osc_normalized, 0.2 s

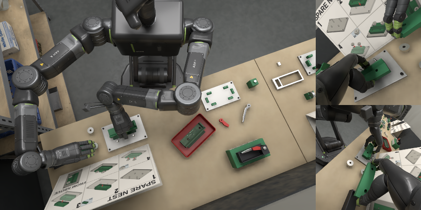R 552 -293 84, 0 0 -100, -35 94 0, 96, tips 16 -14 122, 22 113 120, 5 112 123, -12 107 122, -29 105 102. L 456 -119 35, 7 2 -100, -93 -37 -8, 33, tips 14 -22 124, 23 -70 125, 6 -71 125, -11 -43 56, -22 -42 51. Base. Camera 574 45 1009, -23 0 -97, -1 100 0

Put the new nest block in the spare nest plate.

[0.000, 0.000, 0.000, 0.000, 0.000, 0.000, -1.00, 0.000, 0.000, 0.000, 0.000, 0.000, 0.000, 0.000, 0.000, 0.000, 0.000, 0.000, 0.000, 0.000, 0.000, 0.000, 0.001, 0.000, -0.019, 0.000, 0.000, 0.000, 0.62, 0.000, 0.000, 0.000, 0.000, 0.000, 0.000, 0.000, 0.000, 0.000, 0.000, 0.000, 0.000, 0.000, 0.000, 0.000, 0.000, 0.000, 0.000]
